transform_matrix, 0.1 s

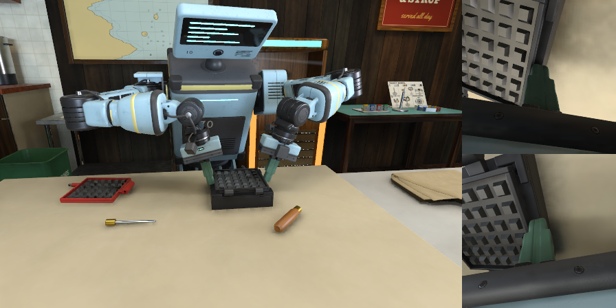R 466 -74 55, 3 23 -97, -11 -97 -23, 0. L 485 98 55, -3 -31 -95, 12 94 -31, 0. Base. Camera 1166 -177 373, -92 22 -32, 23 97 0
right matrix: 0.993 -0.114 0.025 0.466 -0.117 -0.967 0.228 -0.074 -0.002 -0.230 -0.973 0.055; gripper: 0.000
left matrix: -0.993 0.115 -0.034 0.485 0.120 0.944 -0.306 0.098 -0.003 -0.308 -0.951 0.055; gripper: 0.000
base: 0.000 0.000 0.000

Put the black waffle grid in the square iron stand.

right matrix: 0.993 -0.110 0.035 0.465 -0.115 -0.959 0.261 -0.066 0.005 -0.263 -0.965 0.055
left matrix: -0.991 0.124 -0.042 0.482 0.131 0.933 -0.334 0.089 -0.003 -0.337 -0.942 0.055
